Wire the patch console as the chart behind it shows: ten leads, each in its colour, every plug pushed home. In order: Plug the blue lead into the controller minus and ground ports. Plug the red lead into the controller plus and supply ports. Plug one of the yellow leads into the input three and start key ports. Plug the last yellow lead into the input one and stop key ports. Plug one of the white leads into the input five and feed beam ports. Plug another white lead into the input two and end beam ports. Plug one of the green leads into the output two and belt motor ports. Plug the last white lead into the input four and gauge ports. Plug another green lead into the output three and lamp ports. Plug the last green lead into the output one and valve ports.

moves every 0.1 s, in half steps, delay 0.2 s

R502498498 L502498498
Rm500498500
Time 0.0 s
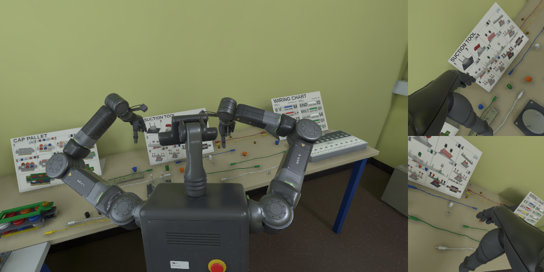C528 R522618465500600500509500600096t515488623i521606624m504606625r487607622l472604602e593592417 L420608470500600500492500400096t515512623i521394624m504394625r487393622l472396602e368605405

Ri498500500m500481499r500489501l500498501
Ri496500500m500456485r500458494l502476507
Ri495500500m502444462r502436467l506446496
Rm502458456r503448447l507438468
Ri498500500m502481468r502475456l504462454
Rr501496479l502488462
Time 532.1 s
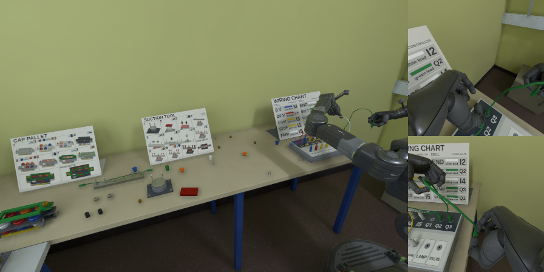C528 R762650540440580494489499599001t518534606i519556608m506545563r490543556l478542550e852626466 L722636557556581482468500405011t518471607i517434608m506457574r490460566l478461560e640612481

R416496469504500494500 L452466438500480496500
R414498469504500494500 L448482430500478496500e422472443
R418504471502500494500 L447492426498480496500e424478437
R428510473502500496500 L447494426498480496500e432480434
R452520480502500496500 L447494426498480496500
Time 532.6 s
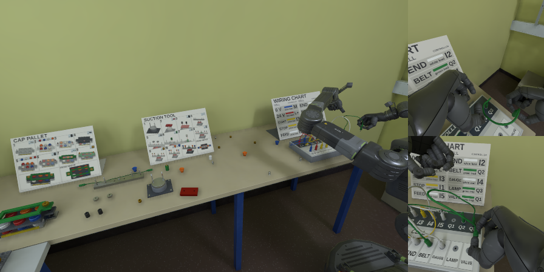C528 R739650533444583496488497599001t518534606i519556608m506545563r490543556l478542550e841627481 L713624545560579490482502402011t518471607i517434608m506457574r490460566l478461560e624603471

R476528488 L447492424500480498500
R494534496 L447496426500480498500
R498532498 L450494430498480498500
R500530498 L456496438498482498500
R500522498 L468496452498486498500
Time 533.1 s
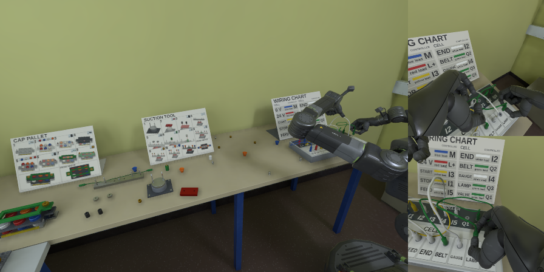C528 R728657529447584497488496599001t518534606i519556608m506545563r490543556l478542550e834631488 L697622525564577503503502400011t518471607i517434608m506457574r490460566l478461560e604600448

L484498474
R502502500 L496498490
L500498498
L500498498500500500500
hold
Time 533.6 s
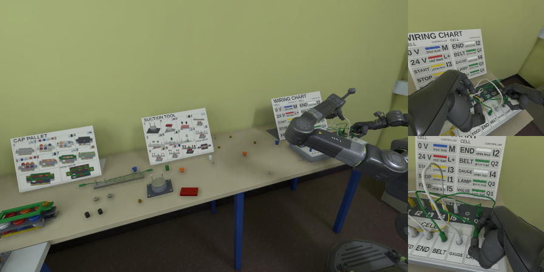C528 R728661529446584497488496599001t518534606i519556608m506545563r490543556l478542550e834632488 L691622517565576508511500401011t518471607i517434608m506457574r490460566l478461560e600600442

hold
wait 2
L502498500
R502500498
hold
hold
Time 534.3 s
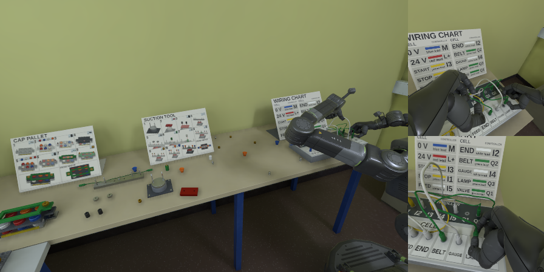C528 R728661529446584497488496599001t518534606i519556608m506545563r490543556l478542550e834632488 L691622517565576508511500401011t518471607i517434608m506457574r490460566l478461560e600601442

hold
R500500498502500502500t500505497i501493496
R500502496t500506497
R500504496i501492496
R500504498
R500504498
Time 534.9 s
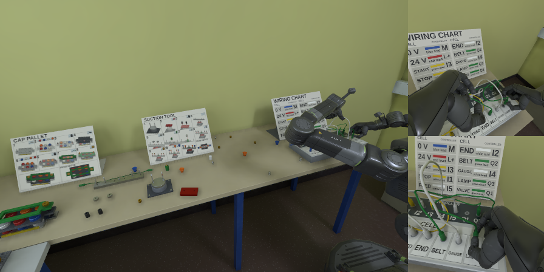C528 R729661529446584498488495599001t518534606i519556608m506545563r490543556l478542550e835633487 L691622517565576508511500401011t518471607i517434608m506457574r490460566l478461560e600600442

R500504498
R500504498
R500504498
hold
hold
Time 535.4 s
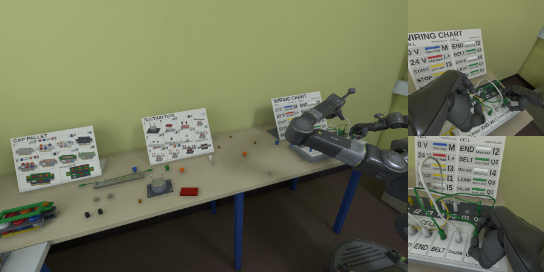C528 R728663529446584498488495599001t518534606i519556609m506545563r490543556l478542550e835634487 L691622517565576508511500401011t518471607i517434608m506457574r490460566l478461560e600600442

hold
R500500498t501509495i502490494
R500502498
R500504498i502489494
R500504498
